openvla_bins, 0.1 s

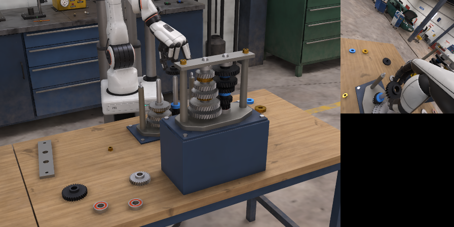R 16 -188 1832, 1 90 43, 87 20 -45, 55, tips 21 26 177, 34 102 178, 9 102 178, -14 61 79, -31 59 72. Base. Camera 1676, -2 -90 -43

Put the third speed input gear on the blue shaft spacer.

129 129 129 128 128 128 74 128 128 128 128 128 128 128 128 128 128 128 128 128 128 128 128 128 128
